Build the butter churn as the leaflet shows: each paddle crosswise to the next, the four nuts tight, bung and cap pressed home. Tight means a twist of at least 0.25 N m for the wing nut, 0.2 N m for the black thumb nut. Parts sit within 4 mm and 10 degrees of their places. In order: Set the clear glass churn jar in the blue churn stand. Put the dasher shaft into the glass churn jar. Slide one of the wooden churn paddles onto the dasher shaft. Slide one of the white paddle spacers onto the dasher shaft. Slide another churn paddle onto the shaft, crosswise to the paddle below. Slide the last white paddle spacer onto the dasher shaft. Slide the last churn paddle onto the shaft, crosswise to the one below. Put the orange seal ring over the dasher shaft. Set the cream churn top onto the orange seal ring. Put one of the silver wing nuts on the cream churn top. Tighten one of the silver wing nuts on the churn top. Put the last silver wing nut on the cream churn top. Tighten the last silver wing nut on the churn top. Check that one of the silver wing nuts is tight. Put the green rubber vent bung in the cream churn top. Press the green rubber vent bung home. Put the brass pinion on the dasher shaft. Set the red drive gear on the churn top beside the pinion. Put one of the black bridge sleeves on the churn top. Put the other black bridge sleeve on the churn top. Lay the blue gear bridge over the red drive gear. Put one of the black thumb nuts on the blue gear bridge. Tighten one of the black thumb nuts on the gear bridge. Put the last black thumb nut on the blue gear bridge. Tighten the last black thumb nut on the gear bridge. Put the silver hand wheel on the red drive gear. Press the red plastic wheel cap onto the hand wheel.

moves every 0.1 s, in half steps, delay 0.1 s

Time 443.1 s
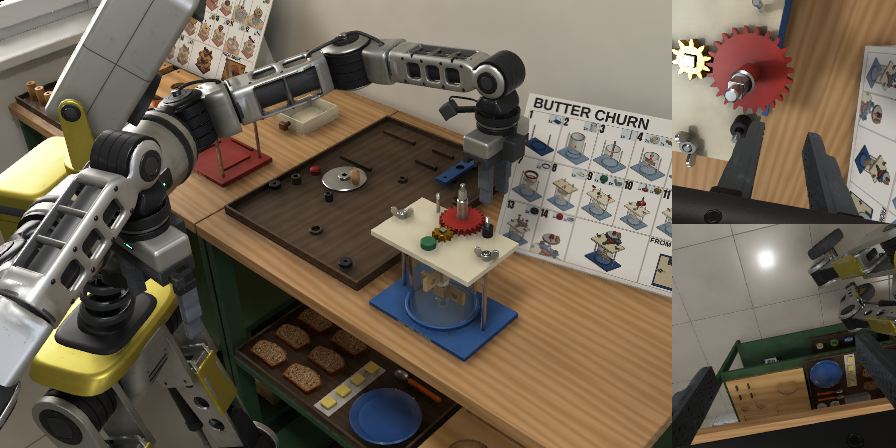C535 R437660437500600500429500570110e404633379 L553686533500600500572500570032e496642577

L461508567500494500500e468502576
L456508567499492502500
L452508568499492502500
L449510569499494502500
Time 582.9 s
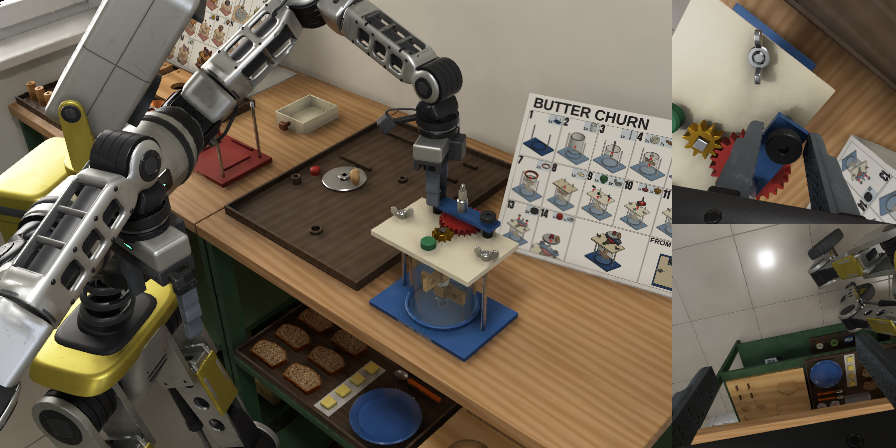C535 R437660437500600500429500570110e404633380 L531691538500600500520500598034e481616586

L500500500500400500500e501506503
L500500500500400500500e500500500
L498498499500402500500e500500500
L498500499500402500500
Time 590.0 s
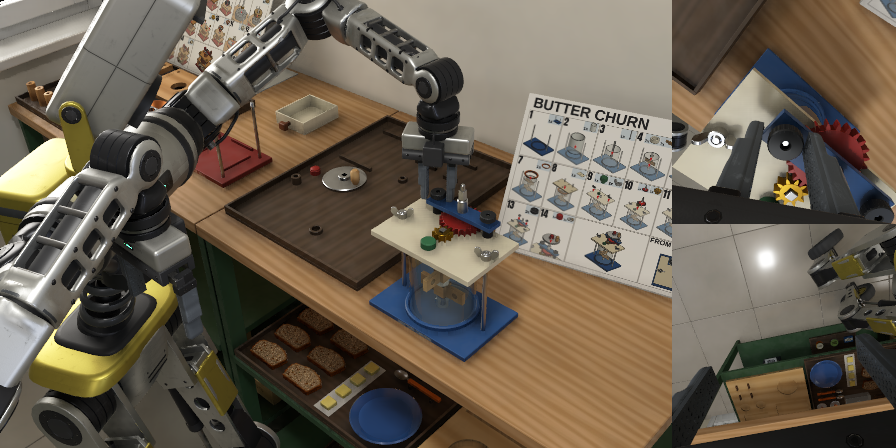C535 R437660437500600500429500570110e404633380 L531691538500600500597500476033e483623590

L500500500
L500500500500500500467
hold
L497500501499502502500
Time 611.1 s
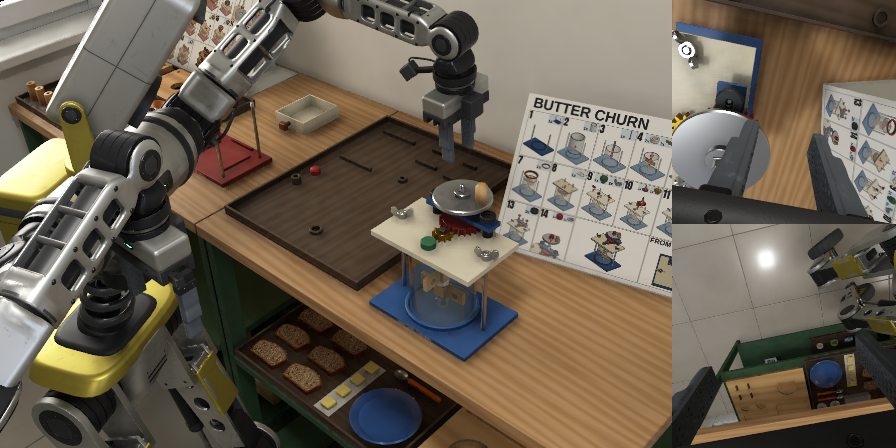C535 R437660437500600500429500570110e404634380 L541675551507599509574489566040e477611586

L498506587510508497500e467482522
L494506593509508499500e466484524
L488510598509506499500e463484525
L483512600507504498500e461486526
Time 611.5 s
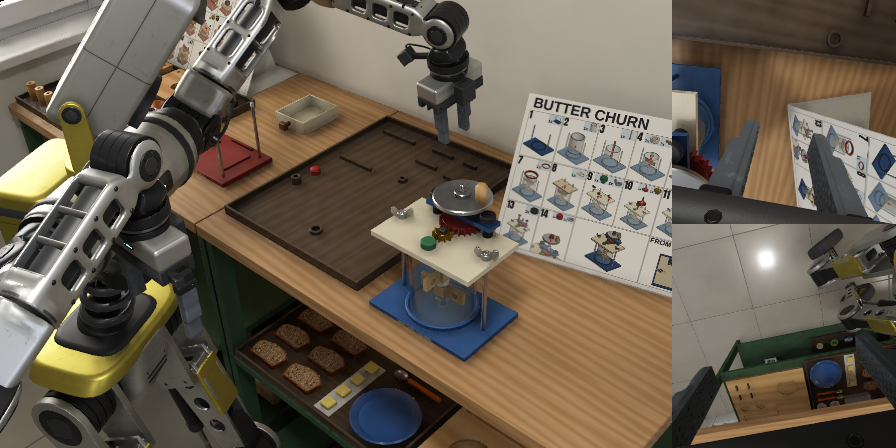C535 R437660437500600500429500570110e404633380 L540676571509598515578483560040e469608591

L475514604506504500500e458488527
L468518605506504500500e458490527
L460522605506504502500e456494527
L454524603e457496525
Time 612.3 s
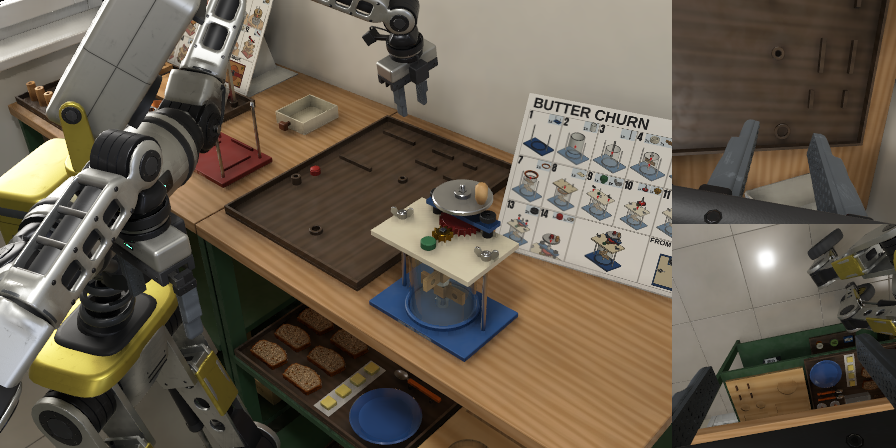C535 R437660437500600500429500570110e404634380 L522687615508598519581482555040e449606604

L428546570496502505500e459510525
L427550561494502504500
L426552552494502504500e463512520
L425552543494500504500
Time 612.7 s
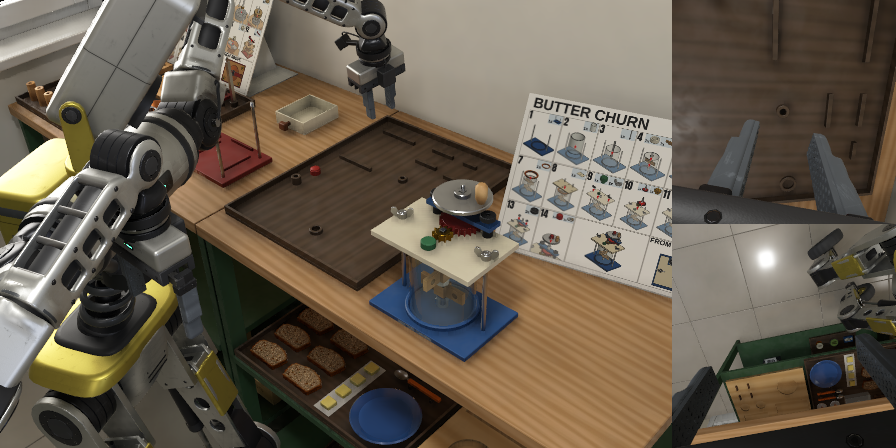C535 R437660437500600500429500570110e404634380 L506698630506599515583487554040e440609610

L428550535494500504500
L432550529492502504500
L435548521492500504500
L440546514492500504500
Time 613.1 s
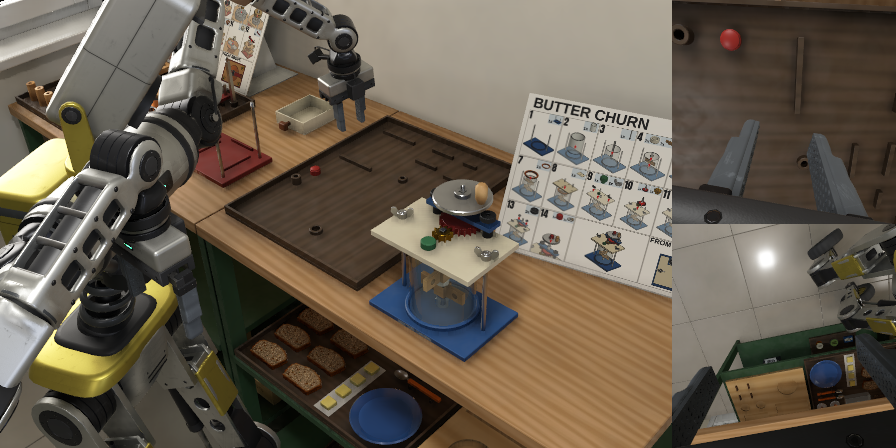C535 R437660437500600500429500570110e404634380 L490709638503600509584493554040e433612614

L444542507492500504500
L449538505495498502500
L456532503495498502500
L463526502495500502500
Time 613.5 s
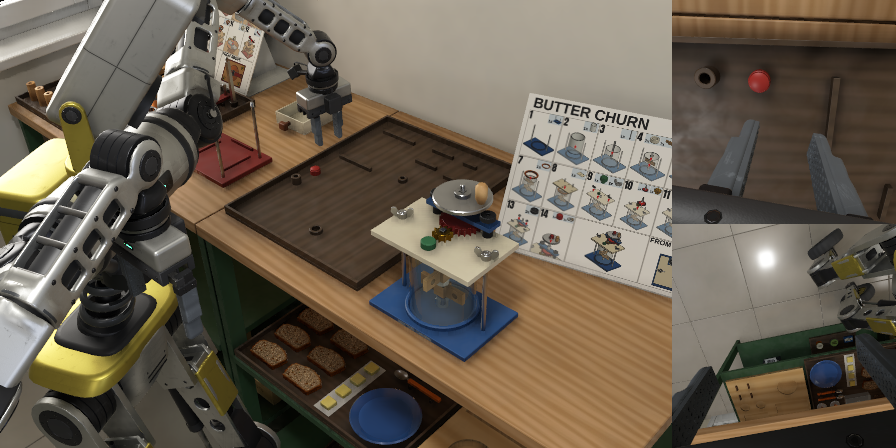C535 R437660437500600500429500570110e404634380 L478718640501600504583497555040e428615616

L470524500495500502500
L477518498
L484512498498500499500
L489506500
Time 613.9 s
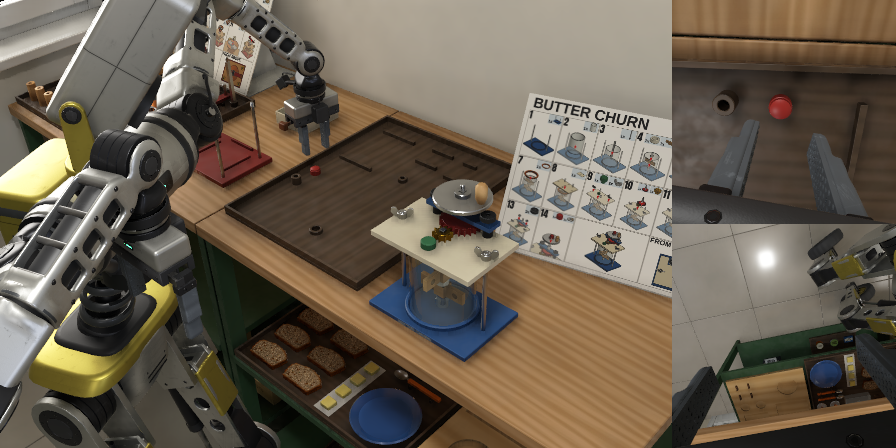C535 R437660437500600500429500570110e404634380 L472723639500600501583500555040e426617617

hold
hold
hold
L502522501499500502503
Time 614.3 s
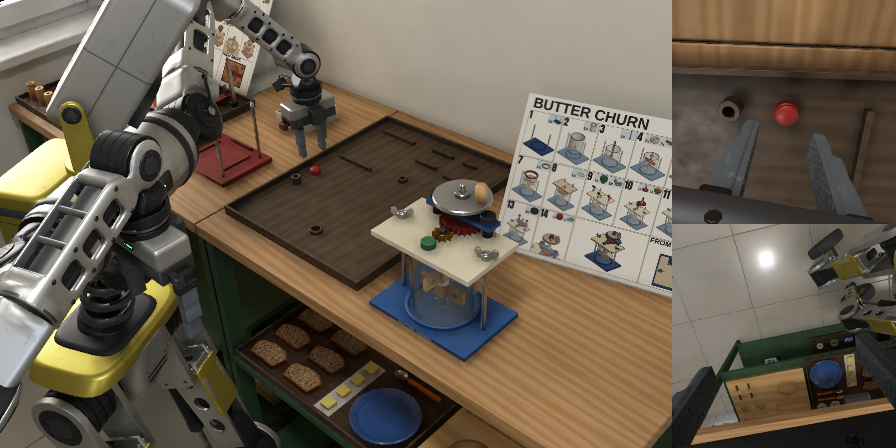C535 R437660437500600500429500570110e404634380 L471724639500600500583500555040e426617617

L502542501499500502496
L501550503500500500500
L501544503
L502526501
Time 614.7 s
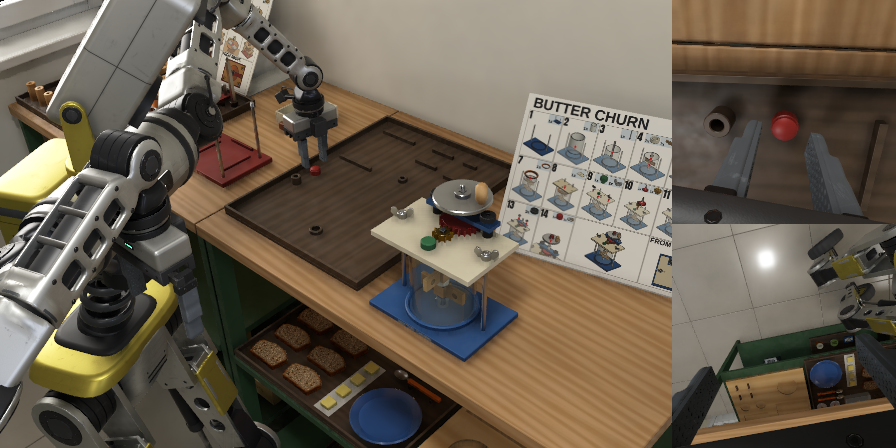C535 R437660437500600500429500570110e404634380 L472733640500600500583500555036e430623620

hold
hold
hold
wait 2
L500502500500500500503
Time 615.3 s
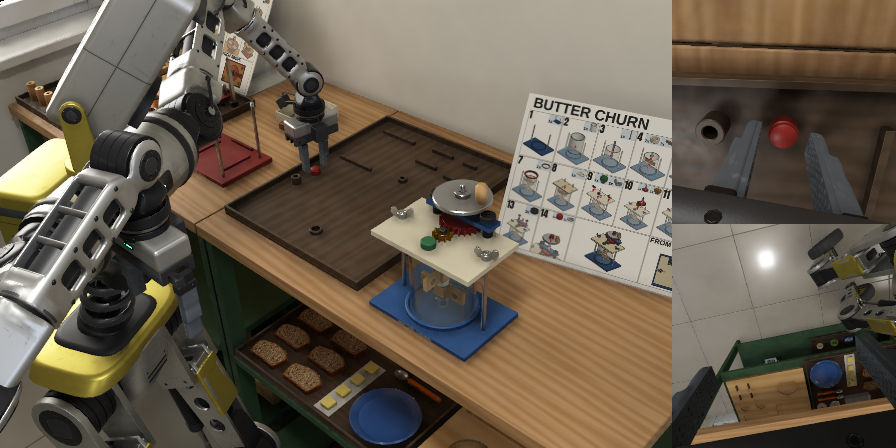C535 R437660437500600500429500570110e404634380 L472734640500600500583500555036e431623620

L499508502
L499512502500500500495
L500512500
L500510500
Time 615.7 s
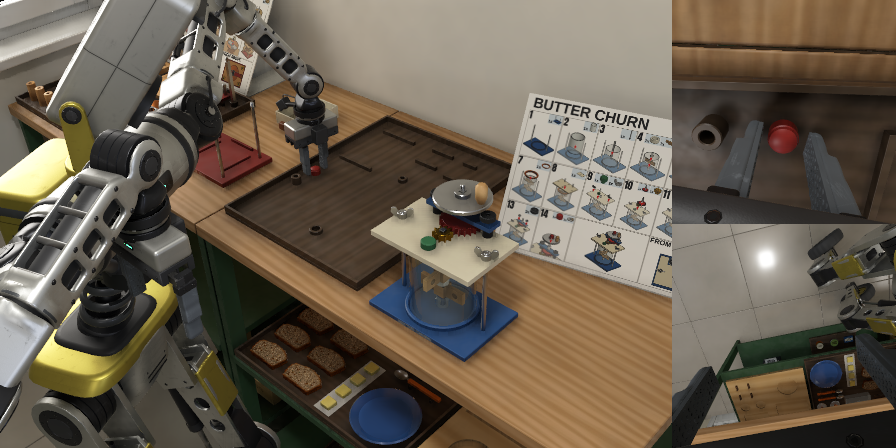C535 R437660437500600500429500570110e404634380 L472736640500600500583500555034e432625621

L499508502
hold
L500500500
hold
L501500498500500500496
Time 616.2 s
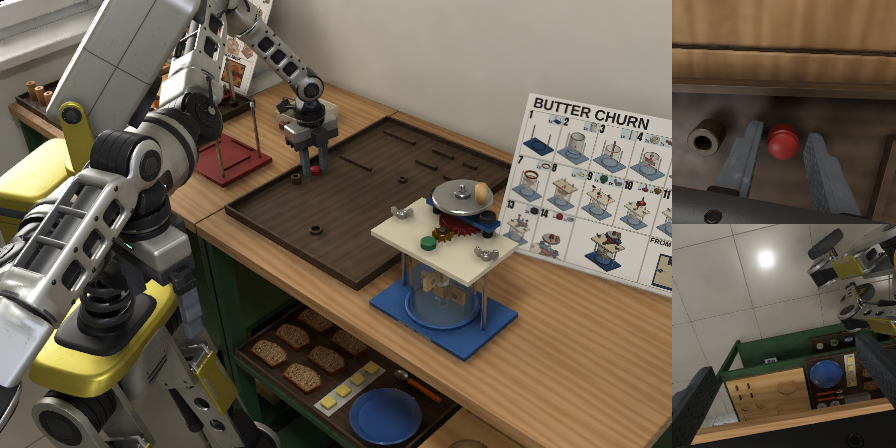C535 R437660437500600500429500570110e404634380 L472737640500600500583500555034e432625621

hold
hold
L501500498500500500470
hold
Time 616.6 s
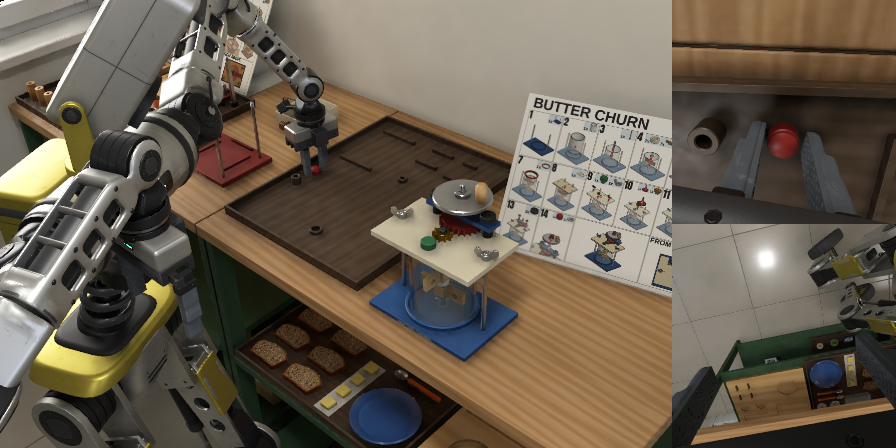C535 R437660437500600500429500570110e404634380 L472737640500600500583500555023e432625621

hold
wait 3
L497484501
L500464500
L507446492
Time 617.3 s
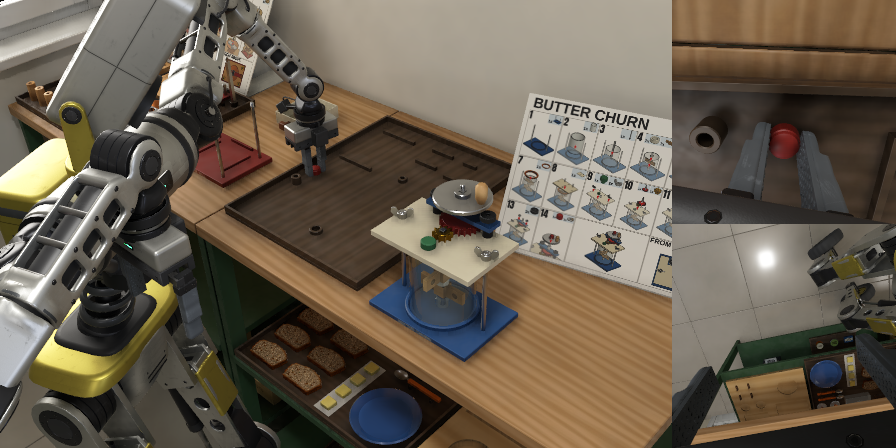C535 R437660437500600500429500570110e404634380 L471735640500600500583500555023e430623620

L517436483
L532440471500498500500
L547452460500496500500e514472484
L553458453
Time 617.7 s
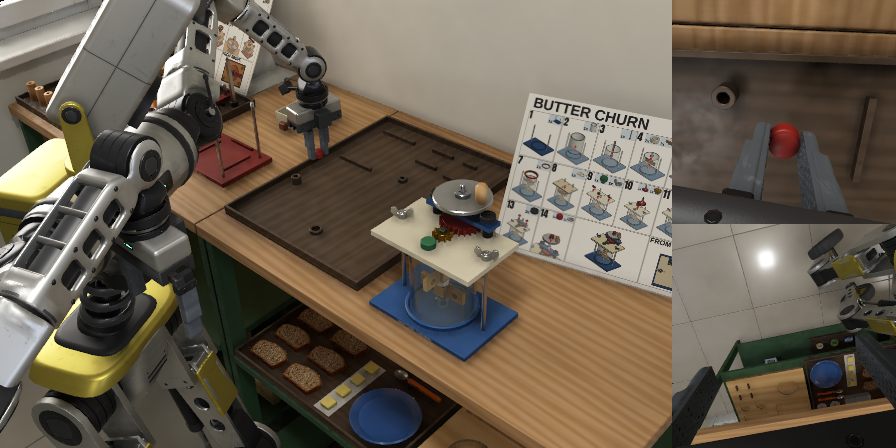C535 R437660437500600500429500570110e404633380 L477722635500600500583500556023e429616616

L557460448500496500500
L558464447
L560466447498496499500
L558468447e531494490
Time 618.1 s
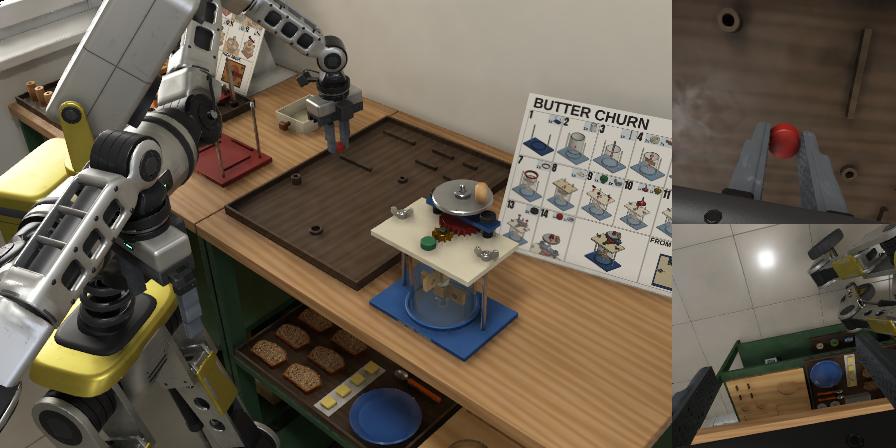C535 R437660437500600500429500570110e404633380 L489713623500600501581500558023e435613614

L553468447500496500500
L551466442
L551466436498498499500
L549466437498498499500
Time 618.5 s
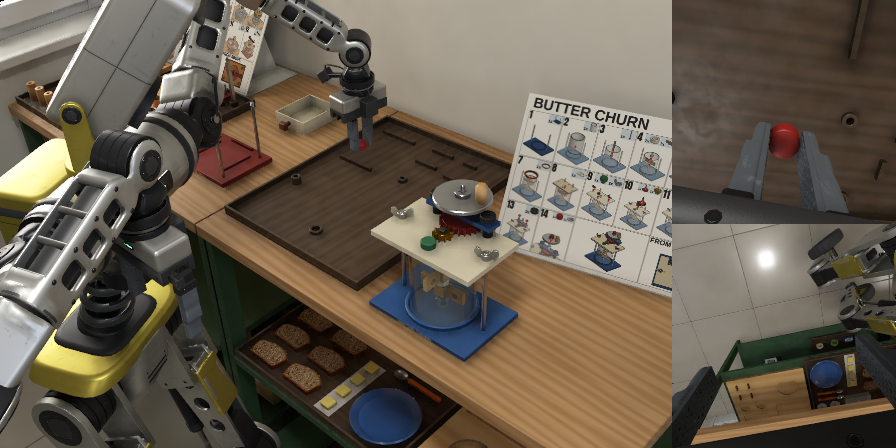C535 R437660437500600500429500570110e404633380 L501706611500600501580500560023e442612612

L548464439500496500500e535494485
L548466439500496500500
L547468436e542494479
L547470434498498499500
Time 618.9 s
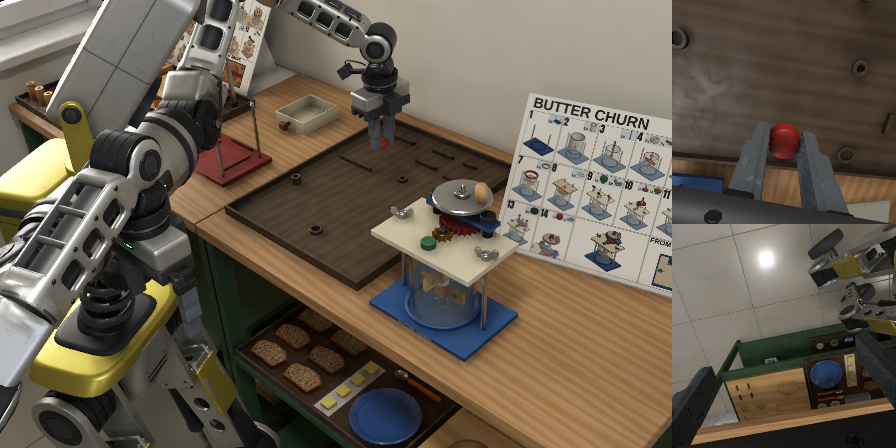C535 R437660437500600500429500570110e404633380 L512698597499600501578500562023e450610608

L545468434498496499500
L539466433e536484466
L531462433500498500500e532488471
L527458431500496500500e526498482
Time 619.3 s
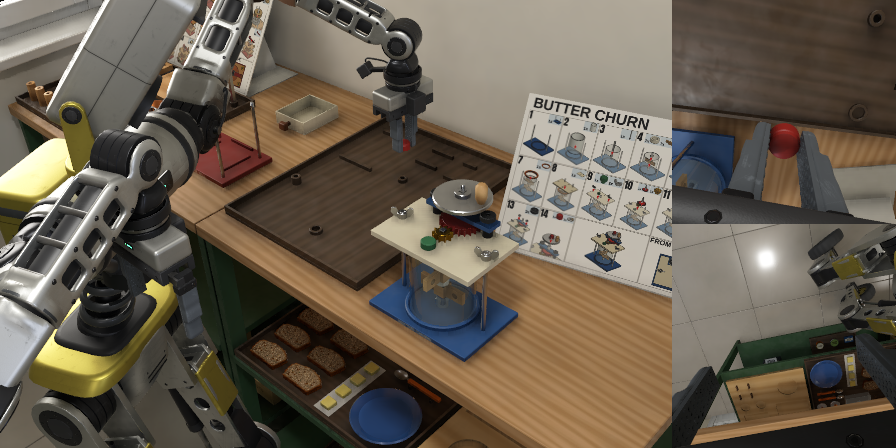C535 R437660437500600500429500570110e404633380 L521691582499600500577500564023e459608601

L523458432e526504486
L522460429498498499500e527506484
L523460430498496499500e532504477
L526462429500496500500e537506473
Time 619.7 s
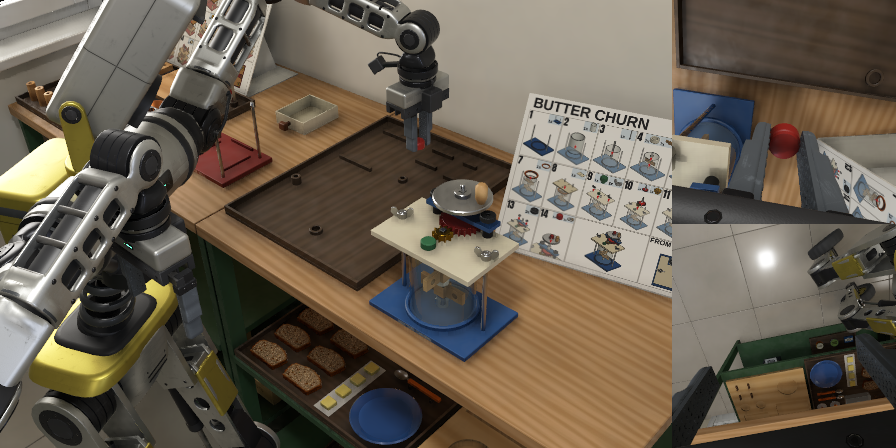C535 R437660437500600500429500570110e404634380 L526681566500600500575500566023e465609597

L528464429e542512473
L530468430500498500500e543512469
L530472428498496499500e543512463
L529480421e545516457
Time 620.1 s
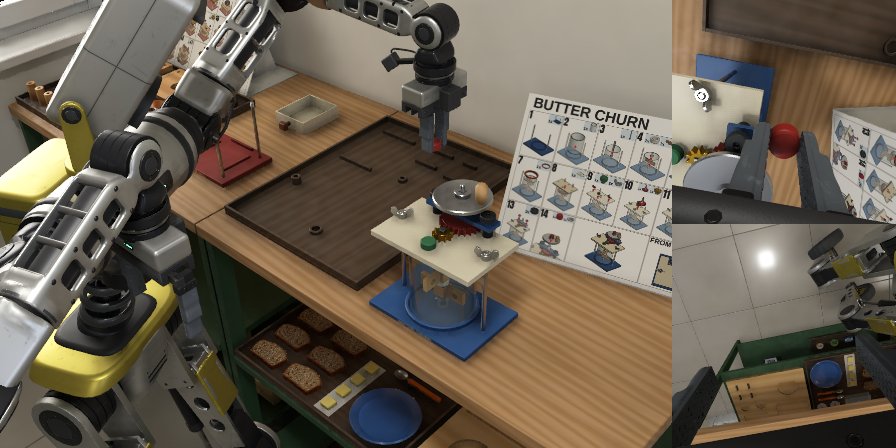C535 R437660437500600500429500570110e404633380 L533673550499600500574500568023e475611589

L528490419e548522451
L528502423500498500500e544520448
L527512433e539520452
L518520457e527522474
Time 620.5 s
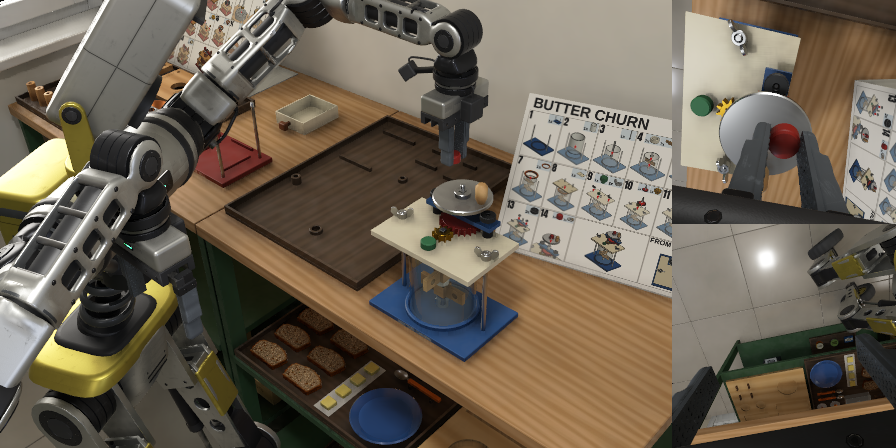C535 R437660437500600500429500570110e404633380 L539672533499600500573500569023e485616577

L507524481
L502516494
hold
L500500500
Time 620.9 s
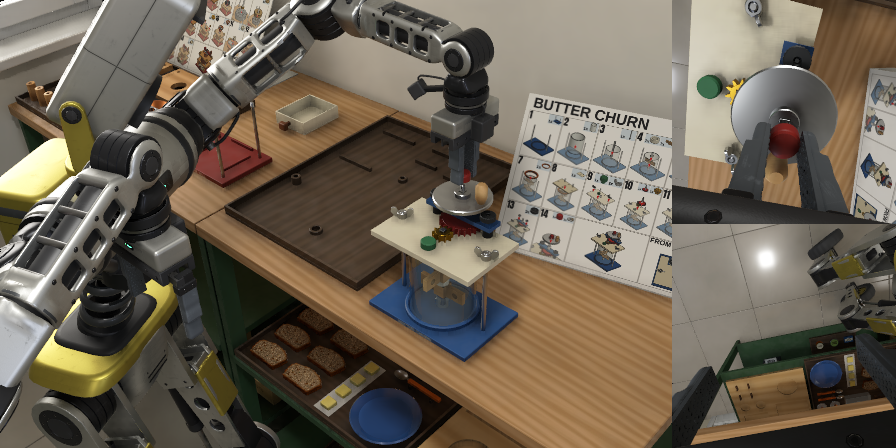C535 R437660437500600500429500570110e404633380 L540676528499600500573500569023e487618576

hold
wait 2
L500502500
hold
L497504501
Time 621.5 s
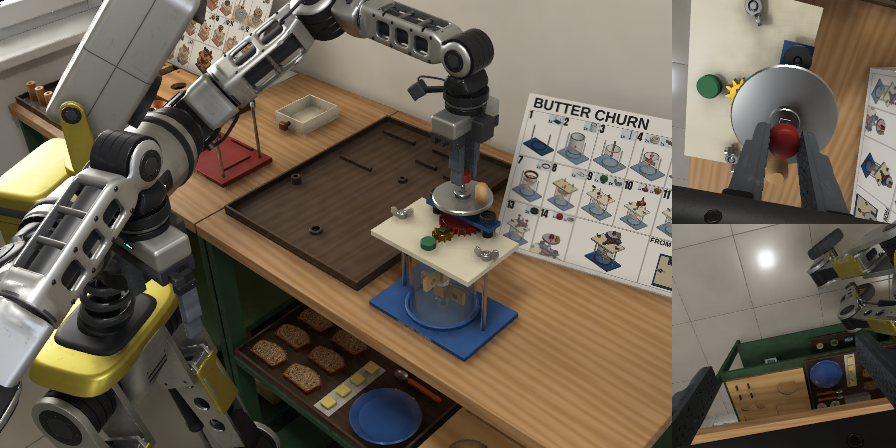C535 R437660437500600500429500570110e404633380 L540676528500600500573500569023e487618576

L497504501
L499504502
L499504502
L497506501
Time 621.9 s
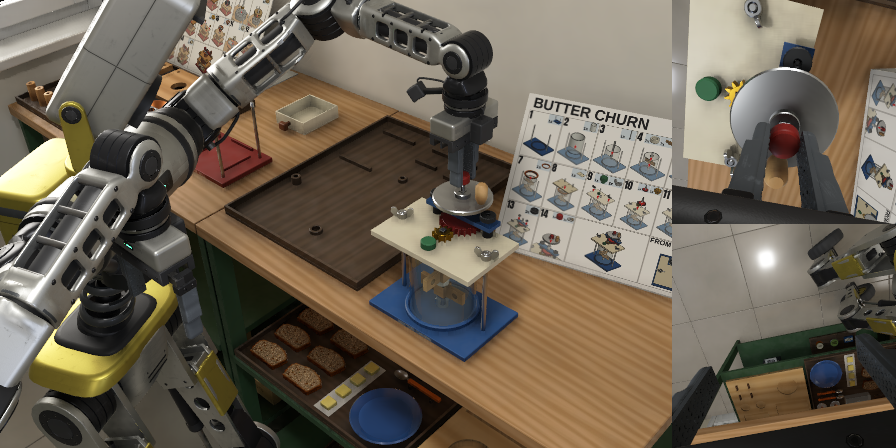C535 R437660437500600500429500570110e404633380 L540677529499600500573500569023e487618577

hold
L499504502
L500506500
L498506499
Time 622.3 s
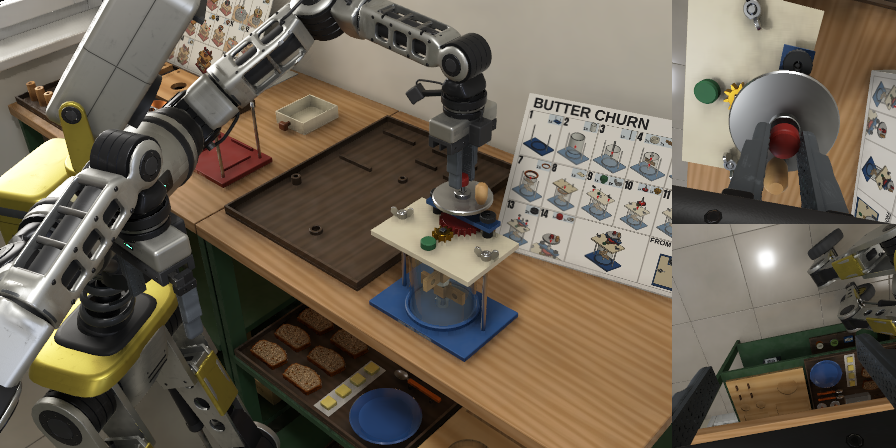C535 R437660437500600500429500570110e404633380 L540678529500600500573500569023e487618577

L498506499
L500500500
hold
hold
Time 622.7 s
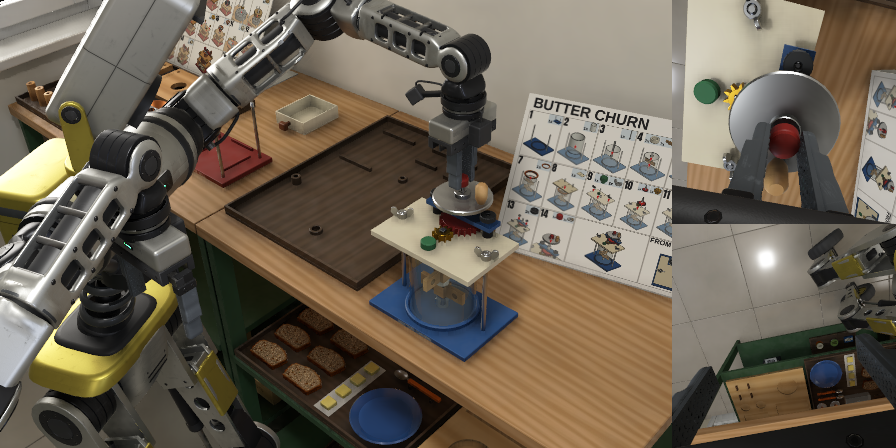C535 R437660437500600500429500570110e404633380 L540678529500600500573500569023e487618577

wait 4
L500502500
L500504500
hold
L500506500
hold
L503504499
hold
hold
hold
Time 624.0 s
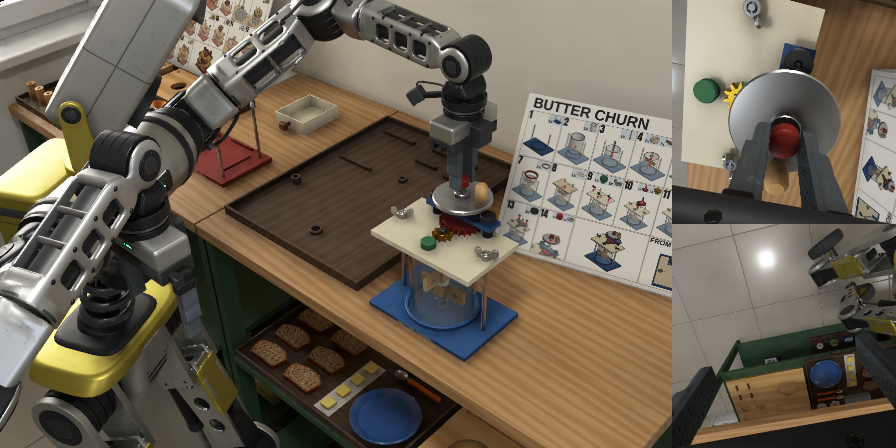C535 R437660437500600500429500570110e404633380 L540679529500600500573500569023e487619577

hold
L499502502
L499504502
hold
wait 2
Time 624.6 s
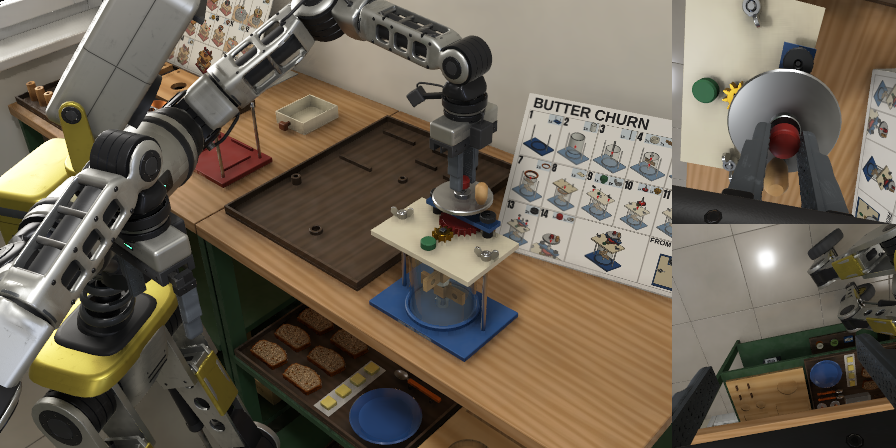C535 R437660437500600500429500570110e404633380 L540679529500600500573500569023e487619577

hold
L498502499
L498504499
hold
hold
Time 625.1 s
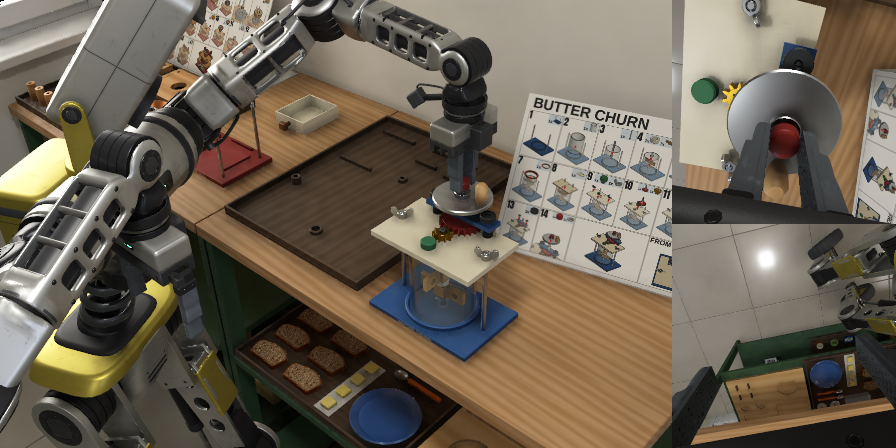C535 R437660437500600500429500570110e404633380 L540680529500600500573500569023e487619577

hold
L499504502
L499510502
L497514501
L497514501
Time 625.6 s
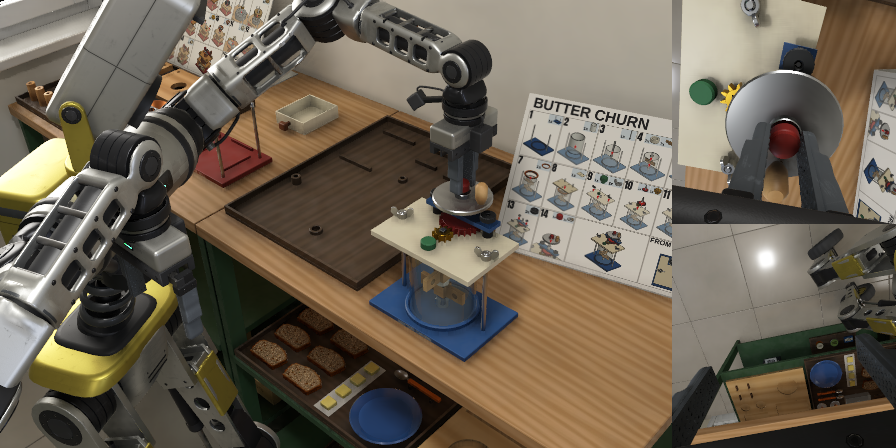C535 R437660437500600500429500570110e404633380 L540681529500600500573500569023e487619577

L497518501
L497522501
L497522501
L497524501
L497526501
hold
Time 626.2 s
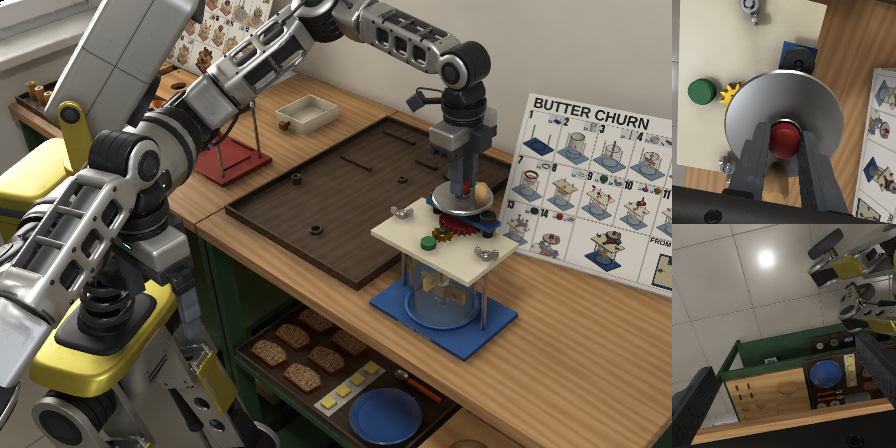C535 R436660437500600500429500570110e404633380 L540681528501600500573499569023e487619577

hold
L497528501
hold
hold
hold
L497526501
hold
hold
L497528501
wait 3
L497522501
L497514501
L497508501
L497506501
